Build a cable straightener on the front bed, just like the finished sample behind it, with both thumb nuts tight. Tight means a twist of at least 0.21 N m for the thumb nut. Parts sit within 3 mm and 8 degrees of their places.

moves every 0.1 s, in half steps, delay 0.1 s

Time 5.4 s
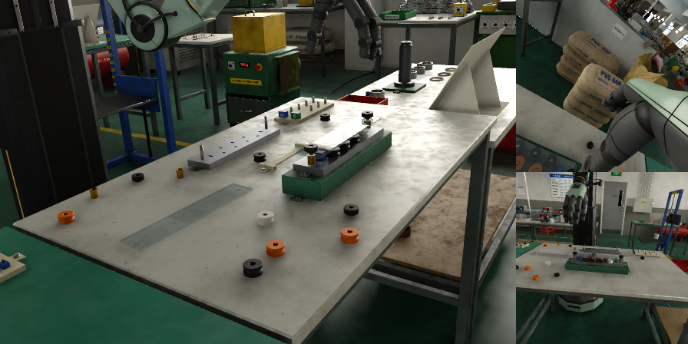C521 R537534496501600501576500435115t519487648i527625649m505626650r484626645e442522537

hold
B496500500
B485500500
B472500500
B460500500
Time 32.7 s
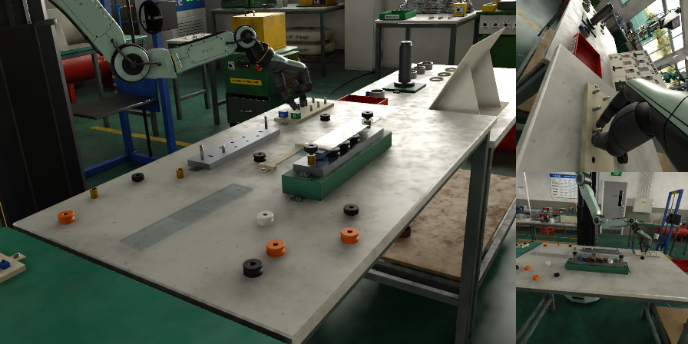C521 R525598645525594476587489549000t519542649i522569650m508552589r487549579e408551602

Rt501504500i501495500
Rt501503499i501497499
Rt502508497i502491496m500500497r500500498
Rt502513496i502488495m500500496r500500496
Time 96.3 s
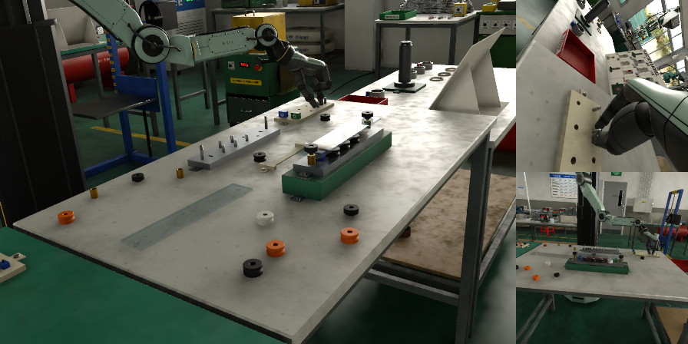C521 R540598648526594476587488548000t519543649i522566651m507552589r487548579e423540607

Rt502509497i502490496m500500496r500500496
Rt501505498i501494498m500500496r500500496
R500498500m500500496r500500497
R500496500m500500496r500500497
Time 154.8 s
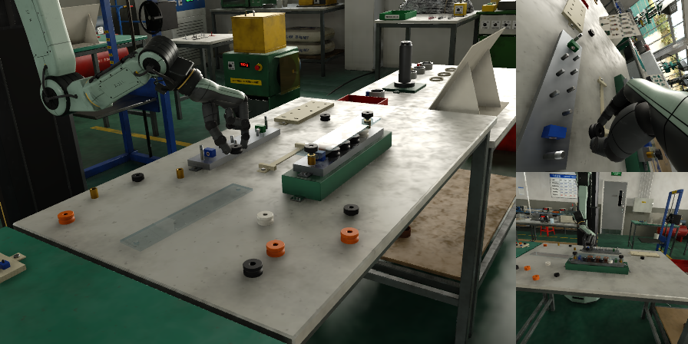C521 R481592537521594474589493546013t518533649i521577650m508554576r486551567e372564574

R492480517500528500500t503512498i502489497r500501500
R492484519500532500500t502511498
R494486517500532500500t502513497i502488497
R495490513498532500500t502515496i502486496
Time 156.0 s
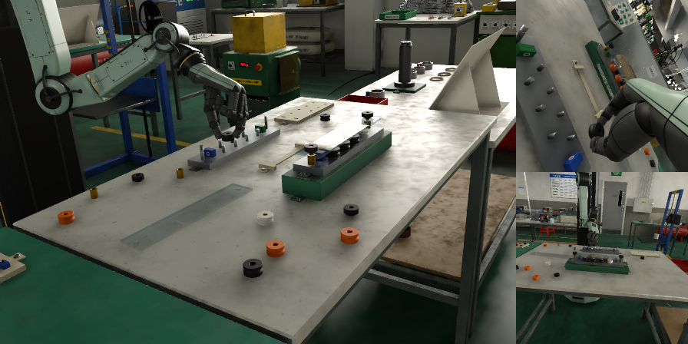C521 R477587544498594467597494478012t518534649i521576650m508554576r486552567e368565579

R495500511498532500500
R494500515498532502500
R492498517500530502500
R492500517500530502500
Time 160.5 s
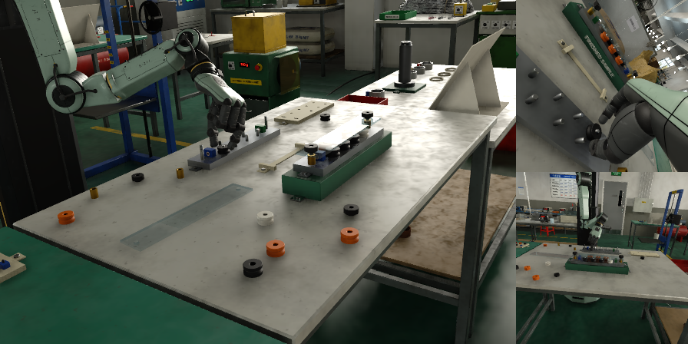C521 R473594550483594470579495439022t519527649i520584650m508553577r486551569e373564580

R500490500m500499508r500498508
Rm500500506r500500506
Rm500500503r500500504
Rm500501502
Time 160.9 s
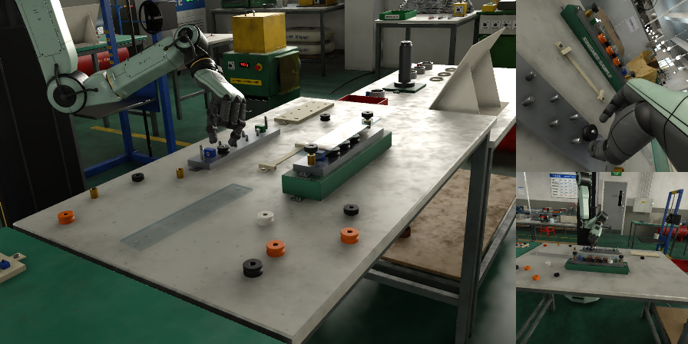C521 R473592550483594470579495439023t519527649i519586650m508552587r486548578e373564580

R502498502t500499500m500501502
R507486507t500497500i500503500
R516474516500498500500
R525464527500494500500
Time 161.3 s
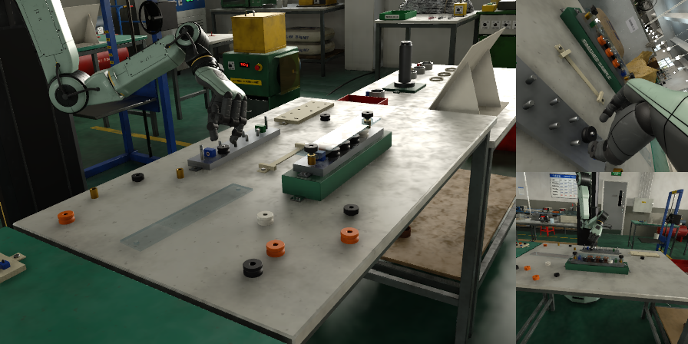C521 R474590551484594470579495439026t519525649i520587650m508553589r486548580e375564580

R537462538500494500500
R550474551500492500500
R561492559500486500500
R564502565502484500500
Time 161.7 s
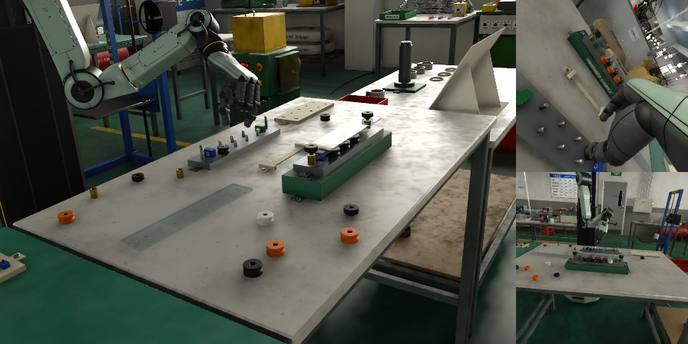C521 R484584561486594469583494444027t519524649i520589650m508553589r486548580e384562582

R564502567502486498500
R564502565500486498500
R564500565500486500500
R564500565502484498500
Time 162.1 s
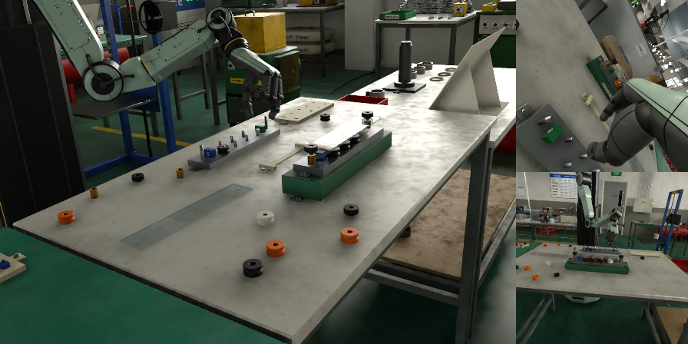C521 R498584575489594467589494454028t519524649i520589650m508553589r486548580e394559587

R564498565502484498500
R564498565502484498500
R564500565502486498500
R564502563502486498500
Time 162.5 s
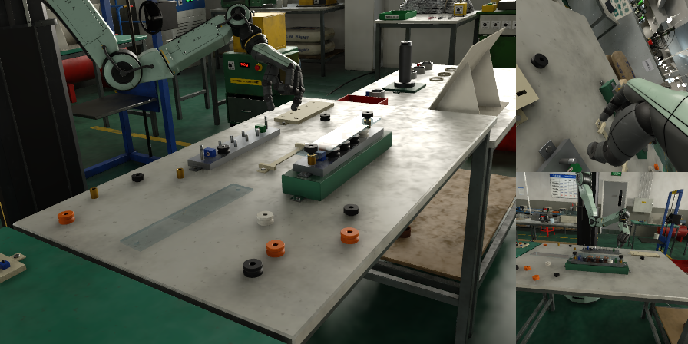C521 R513584590493594466593494465028t519524649i520589650m508553589r486548580e406554592

R564500563502484498500
R564498565502484498500
R564498565500484498500
R564498565500486498500
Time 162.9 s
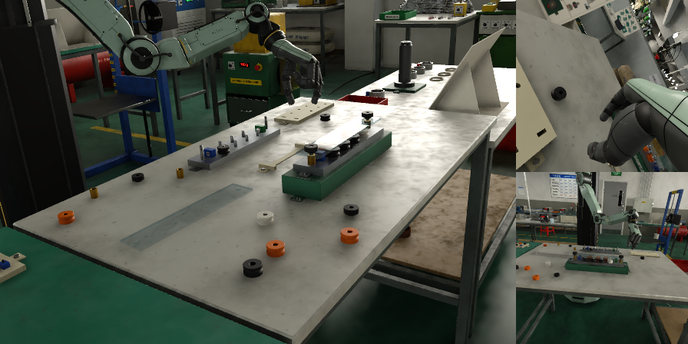C521 R528584605497594466597494475028t519524649i520589650m508553589r486548580e417547599

R561502561502486498500
R550518551502488498500
R537534538502492498500
R525540525
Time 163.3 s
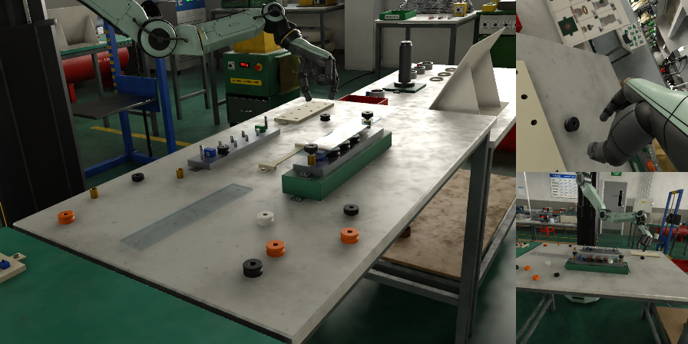C521 R540587617500594465599494484028t519524649i520589650m508553589r486548580e428536606

R516540516502496498500
R509532509
R502520502
R500508498
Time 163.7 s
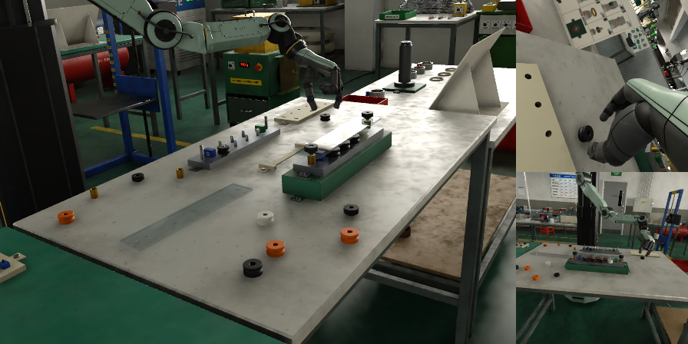C521 R543594621501594465599493486028t519524649i520589650m508553589r486548580e432532608

R500504498
hold
hold
R500512498
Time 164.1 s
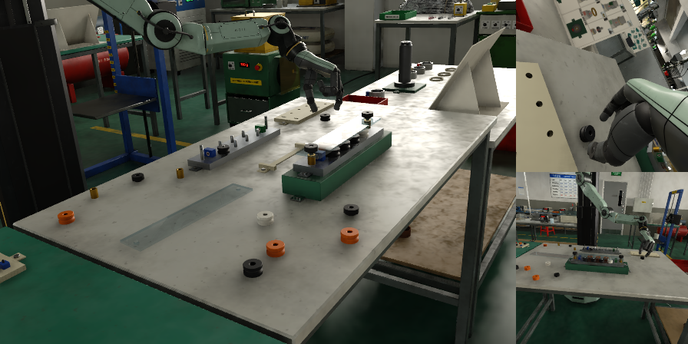C521 R543595621502594466599493486028t519524649i520589650m508553589r486548580e432532608

R498522498
R500526500
R500524502
R500514500
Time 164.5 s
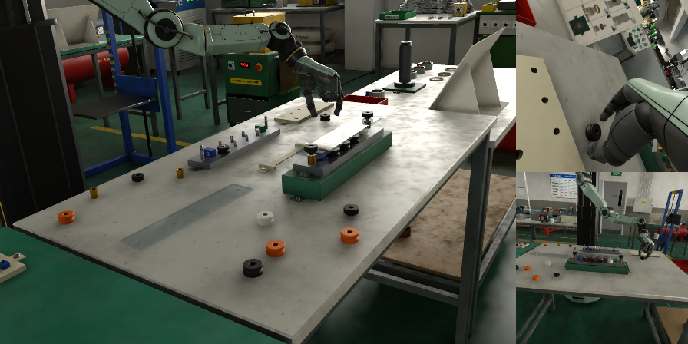C521 R543600621502594466599493486028t519524649i520589650m508553589r486548580e433531608

hold
Rt501500500
hold
Rt501503500i500496500
Rt501505500i501493500
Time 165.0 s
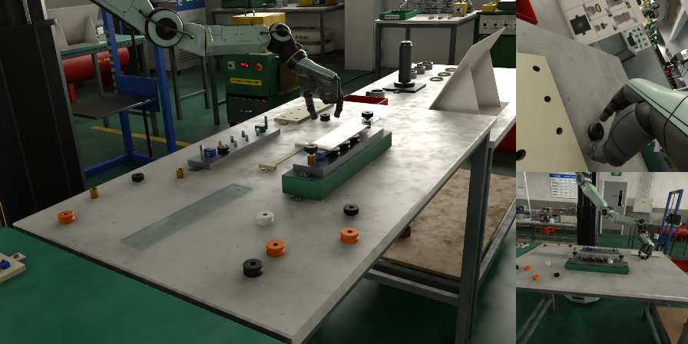C521 R543600621502594466599493486028t519524649i520589650m508553589r486548580e433530609

hold
Rt501505500i501493500
Rt500505500i500493500
Ri500494500
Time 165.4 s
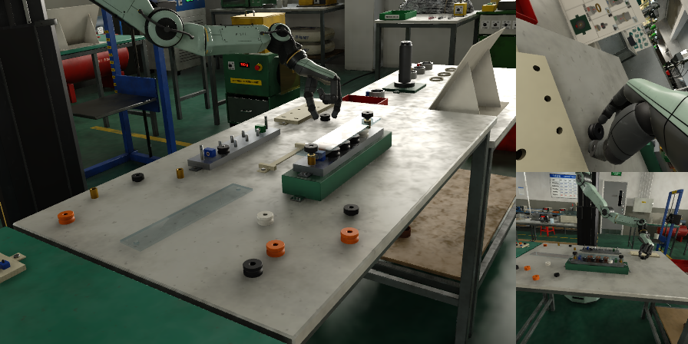C521 R543600621502594466599493486020t519528649i521580651m508553589r486548580e433530609

R500502500t501505500i501493500
Rt501505500i501493500
Rt501504499i500495499
Rt502512497i502489496m500500497r500500498
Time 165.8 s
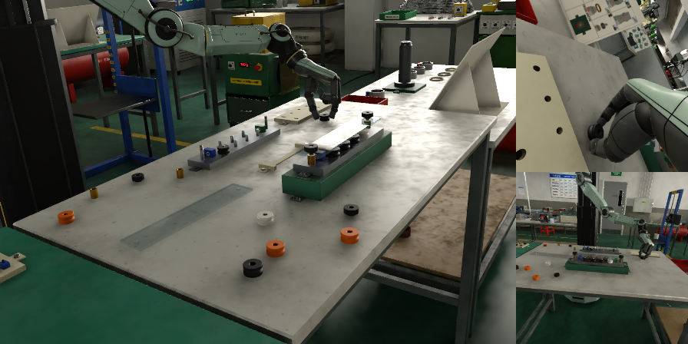C521 R543600621502594466599493486014t518530649i521575651m508553589r486548580e433531609

Rt503519495i503482493m500499496r500500496
Rt503522494i503481493
Rt503523494i503480493m500500496r500500496
R500500500t503519495i503484495m500500496r500500497
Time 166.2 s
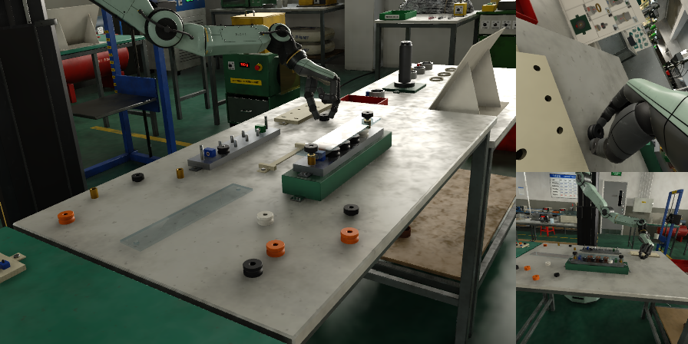C521 R543601621502594466599493486012t518531649i521573650m508552586r486548576e433531609

R500490500t502510498i501492498m500500496r500500497
R500478500t502511498m500500496r500501497
R500472500m500500496r500501497
R500472500i501490497m500500496r500501497
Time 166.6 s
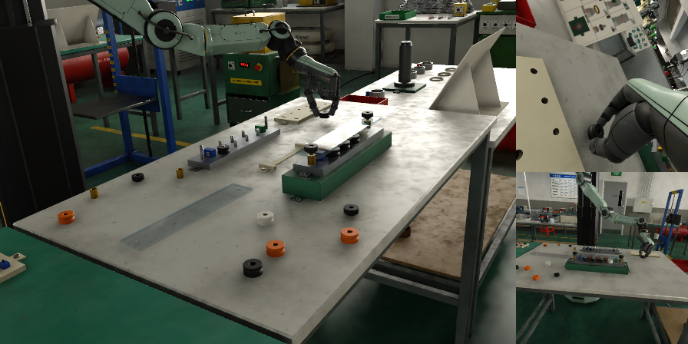C521 R543598621502594466599493486013t518531649i521574650m508552580r486549572e432531608

R500474500
R500476500m500501498r500501498
R500486500
hold
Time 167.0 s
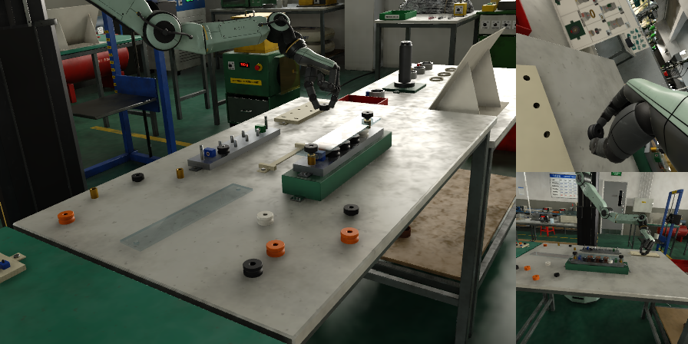C521 R543592621502594466599493486013t518531649i521574650m509553577r486550569e431532608

Rm500501499r500501499
hold
R498496500
R493486493500502500500
R486474483
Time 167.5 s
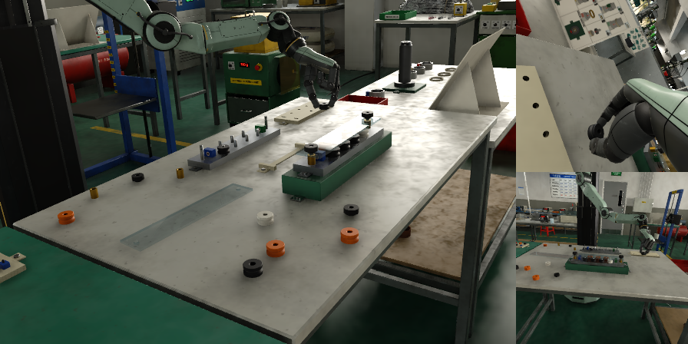C521 R543591621502594466599493486014t518531649i521574650m509554576r486551568e431532608

R475462473500504500500
R464458464500508500500
R450472449500512502500t502514497i502487496
R439490439500516502500t502516496i502485495
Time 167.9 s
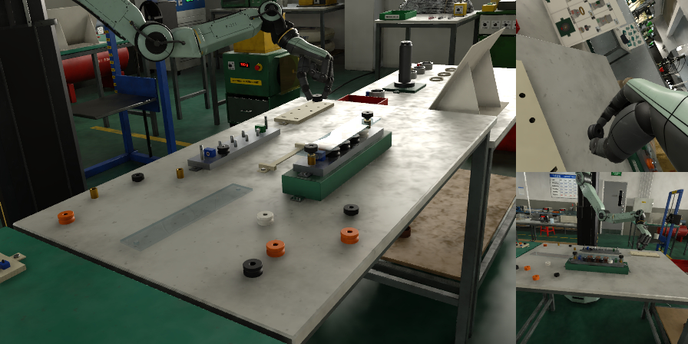C521 R536583614501594466598492482014t519531649i521574650m509554576r486551568e426538605

R434502435500518502500t503518496i503484495
R434502433498518502500t503520495i503482494
R434502431498518502500t503522494i503480493
R434502431498518502500i503480493
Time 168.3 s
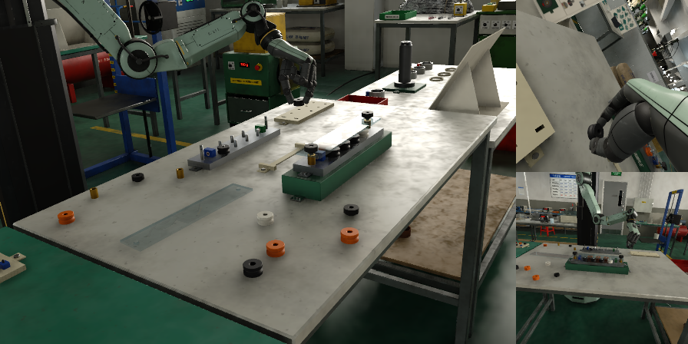C521 R522583600497594467595493470013t519532649i521574650m509554576r486551568e415548598

R434500433498518502500
R434498433498518504500
R434500433500518504500
R434500433500518502500
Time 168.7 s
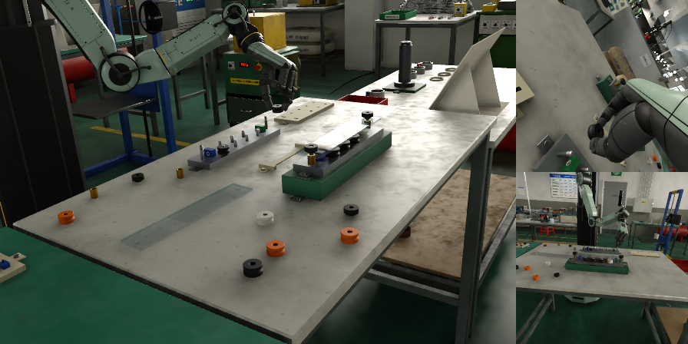C521 R506583585491594468590494457013t519532649i521574650m509554576r486551568e404555592

R434500433498518502500
R436500433498518502500
R436504435498518502500
R436508437498516502500
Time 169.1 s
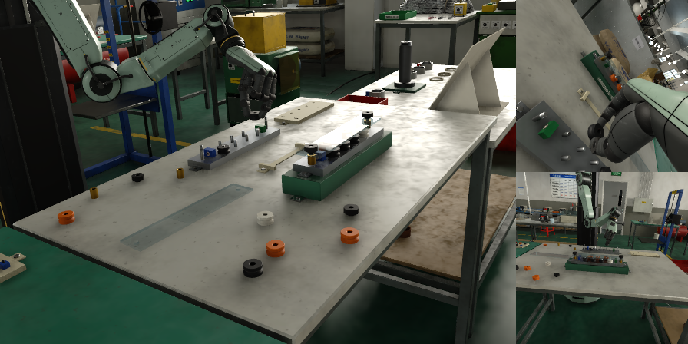C521 R492583570487595470584494446013t519532649i521574650m509554576r486551568e394560586

R443516444498512502500
R457524457498508502500
R477526476
R493526491500502500500t503518495i503483494
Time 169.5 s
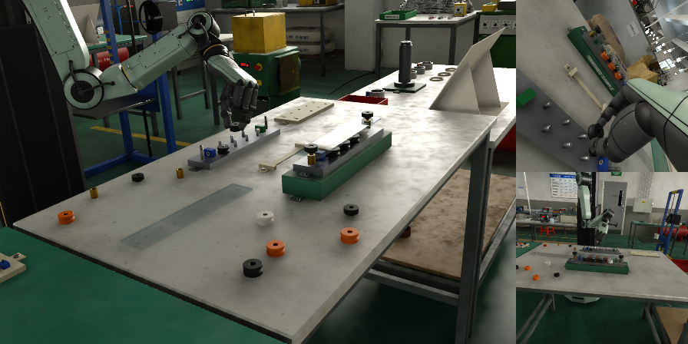C521 R480587559484594471580495440013t519532649i521574650m509554576r486551568e383563583

R500520498500502500500t502512498i502489497r500501499
R502512500t502510498i501491498
R500506502
Ri501490497
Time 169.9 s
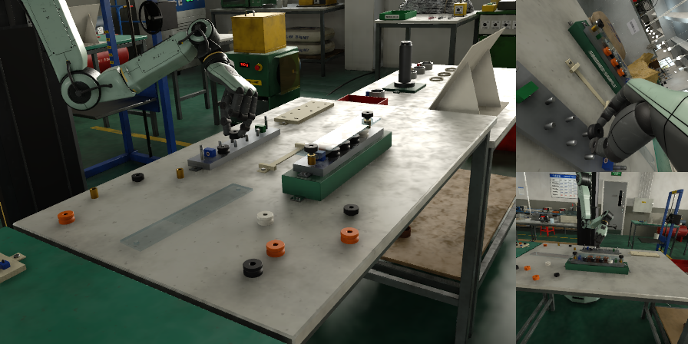C521 R480591559484594471579495439014t519531649i521574651m509554576r486552567e381563582

R500500500
hold
hold
R500502500
R500504500
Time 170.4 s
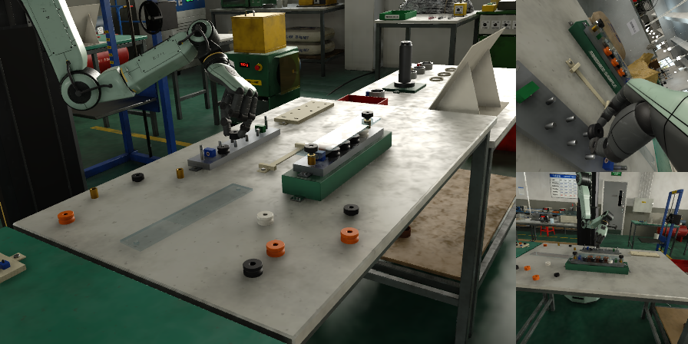C521 R480591559484594471579495439014t519531649i521574650m509554576r486552567e381563582

R500504500
R500504500
R500504500
R500504500
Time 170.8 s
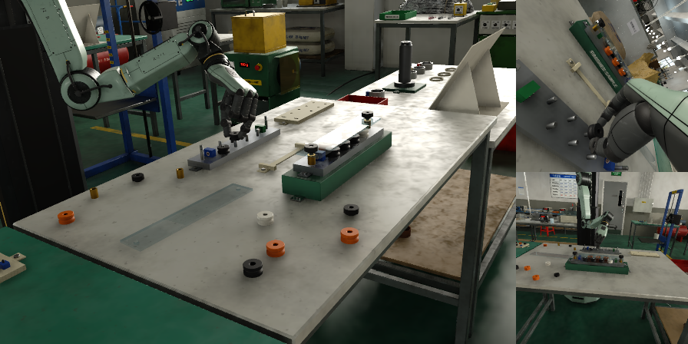C521 R480592559484594471579495439014t519531649i521574650m509554576r486552567e381563582

hold
R500502500
R500502500
hold
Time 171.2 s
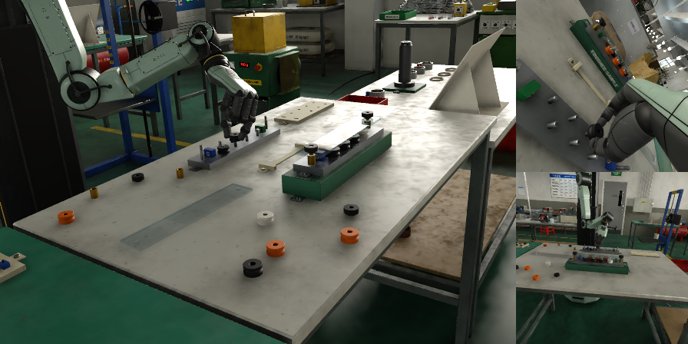C521 R480592559484594471579495439014t519531649i521574650m509554576r486552567e381563582

hold
R500504500
R498508500t500510498
R498510500
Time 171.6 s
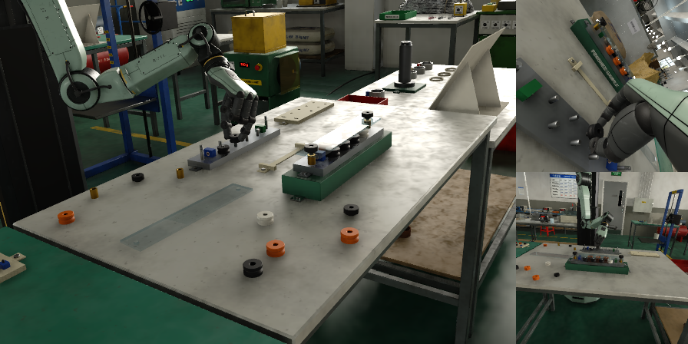C521 R480593559484594471579495439014t519531649i521574650m509554576r486552567e381563582

R500510500
R500510500
R500508500
R500508500
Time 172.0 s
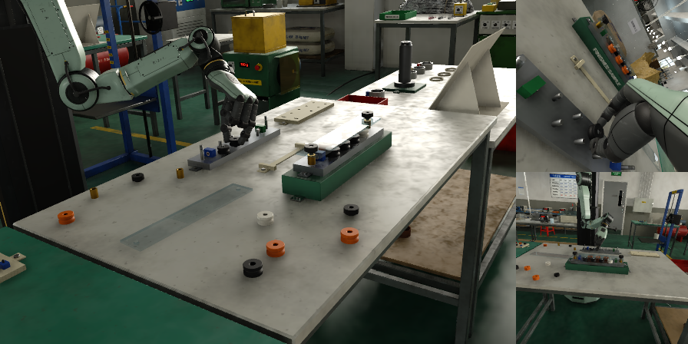C521 R480595559484594471579495439014t518531649i521574650m509554576r486552567e380563582

R500508500
R500506500
hold
Rt502513497i502488497
Rt502515497i502486496
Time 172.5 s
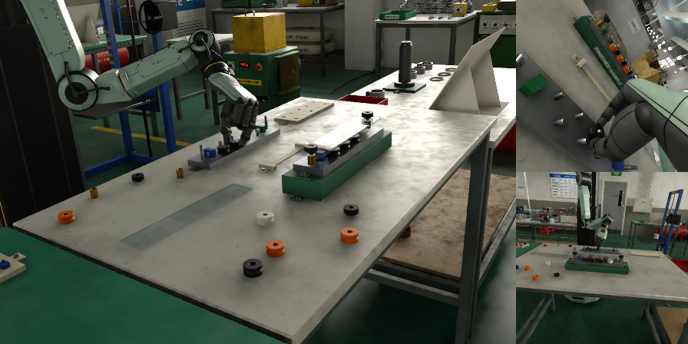C521 R480597559484594471579495439013t518531649i521574650m509554576r486552567e380563582

Rt502512497i502489497
R500500500t501504499i501496499
R500498500t500499500i500501500
R500496500
Rt500499500i500501500
Rt500499500
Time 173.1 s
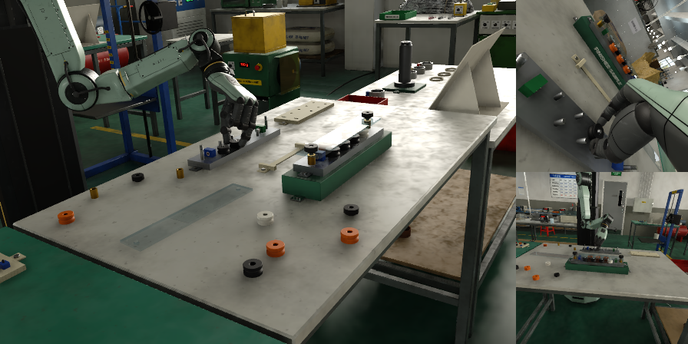C521 R480596559484594471579495439016t518530649i521576651m509554576r486552567e380563582

R500496500t500497500i499503500
R500494500t500494500i498509499m500499503r500498504
R502490500t501495500i499510499m500497505r500498506
R500484500t501498500i499506500m499499509r500499506
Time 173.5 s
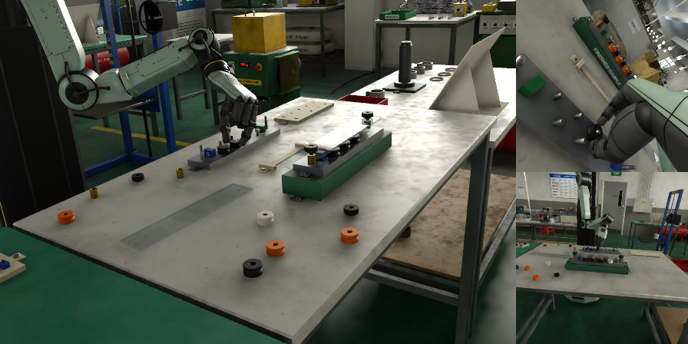C521 R480595559484594471579495439020t518527649i520579650m509554576r486552568e380563582

R500482500t501501500i500502500m499499509r500499507
R500490500t501502500m500501507r500499506
R500496500m500500503r500498505
Rm500501503r500499503
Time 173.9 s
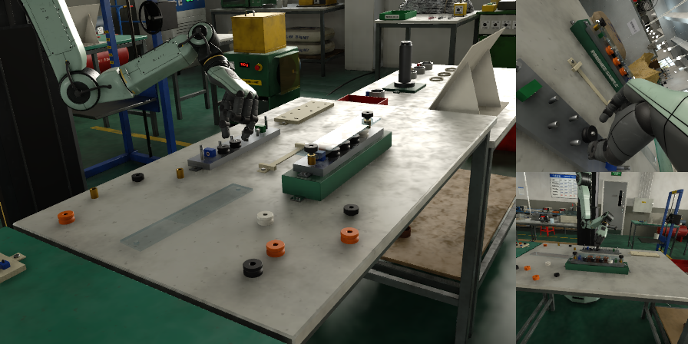C521 R480592559484594471579495439024t519525649i520586650m508552587r487549577e381563582

Rt500501500
R498498498t500502500i500498500
R493488493t500505500i500495500
R486474483
R477464472t500505499i500495499m500500499
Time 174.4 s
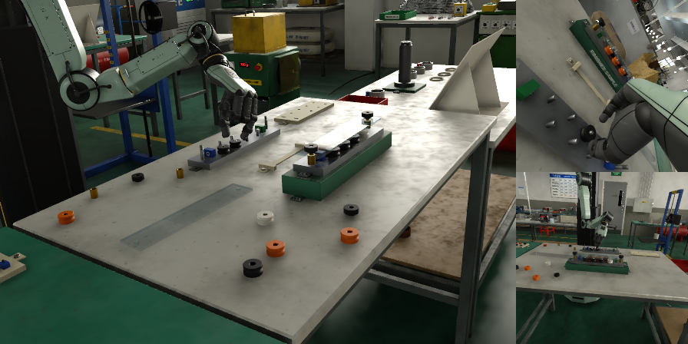C521 R480591558484594471579495439021t520528649i520584650m508553589r486548579e381563582

R468462463t500501500i500499500m500500501
R456474449498502498500t500503499i500496499m500499500
R446490436t501509498i502490498m500500497r500500497
R442500430498502498500t500501500i500498500m500501500r500500501
